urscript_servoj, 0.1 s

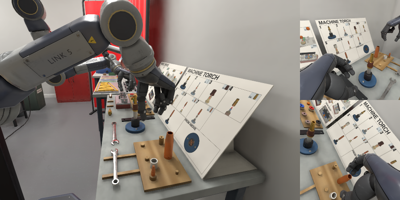R joints 38 31 -27 90 40 -88 -37, 527 -252 171, -1 1 -100, 81 58 0, 46, tips 15 16 125, 24 77 126, 6 77 126, -10 40 66, -22 39 59. L joints 16 13 0 88 59 -83 -27, 479 110 151, -12 -66 -75, -90 39 -20, 25, tips 15 -27 124, 23 -67 126, 6 -67 126, -10 -40 66, -21 -40 59. Torso joints 754. Base. Camera 432 -605 328, 23 92 -32, 97 -23 4
servoj([0.6630, 0.5364, -0.4695, 1.5625, 0.6917, -1.5380, -0.6525]) # right
rq_move(132) # right
set_thumb([0.015, 0.016, 0.125]) # right
set_index([0.024, 0.077, 0.126]) # right
set_middle([0.006, 0.077, 0.126]) # right
set_ring([-0.010, 0.040, 0.066]) # right
set_little([-0.022, 0.039, 0.059]) # right
servoj([0.2757, 0.2271, -0.0071, 1.5372, 1.0324, -1.4415, -0.4665]) # left
rq_move(188) # left
set_thumb([0.015, -0.027, 0.124]) # left
set_index([0.023, -0.067, 0.126]) # left
set_middle([0.006, -0.067, 0.126]) # left
set_ring([-0.010, -0.040, 0.066]) # left
set_little([-0.021, -0.040, 0.059]) # left
set_torso([0.754])
set_base([0.000, 0.000, 0.0000])

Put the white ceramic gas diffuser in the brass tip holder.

servoj([0.6624, 0.4965, -0.4630, 1.5923, 0.6166, -1.4968, -0.5632]) # right
rq_move(135) # right
set_thumb([0.015, 0.017, 0.125]) # right
set_little([-0.021, 0.039, 0.059]) # right
set_thumb([0.014, -0.026, 0.124]) # left
set_base([0.000, 0.000, -0.0001])
